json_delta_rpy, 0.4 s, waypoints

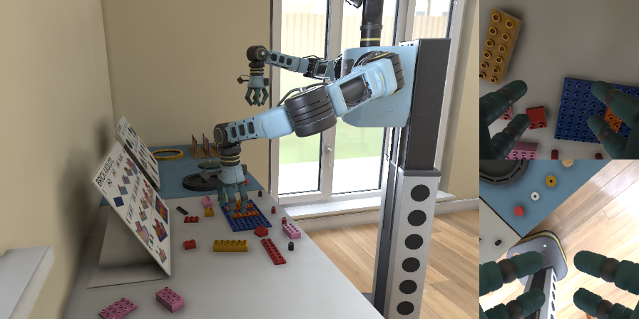R 421 -340 317, 0 0 -100, -34 -94 0, 22, tips 19 -19 109, 19 19 109, -19 20 109, -19 -20 109. L 464 210 92, -2 -2 -100, 48 -88 1, 58, tips 19 37 131, 19 -37 131, -19 -37 131, -19 37 131. Base. Camera 336 1191 511, 10 -96 -27, -99 -10 -1

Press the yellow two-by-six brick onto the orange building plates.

{"right": {"position": {"x": -0.1, "y": 0.5, "z": 0.2}, "rotation": {"roll": -0.1, "pitch": 0.0, "yaw": 0.0}, "grip": 0.20, "thumb": {"thumb_x": 0.0, "thumb_y": 0.3, "thumb_z": -0.2}, "middle": {"middle_x": 0.0, "middle_y": -0.4, "middle_z": -0.1}, "ring": {"ring_x": 0.0, "ring_y": 0.1, "ring_z": 0.1}}, "left": {"position": {"x": -5.1, "y": 87.2, "z": -17.0}, "rotation": {"roll": 1.1, "pitch": -1.4, "yaw": -24.1}, "thumb": {"thumb_x": 0.0, "thumb_y": 0.2, "thumb_z": 0.0}, "index": {"index_x": 0.0, "index_y": 0.1, "index_z": 0.0}, "middle": {"middle_x": 0.0, "middle_y": 0.5, "middle_z": 0.0}, "ring": {"ring_x": 0.0, "ring_y": -0.6, "ring_z": 0.0}}, "base": {"forward": -0.1, "left": 0.1, "turn_left": 0.0}}
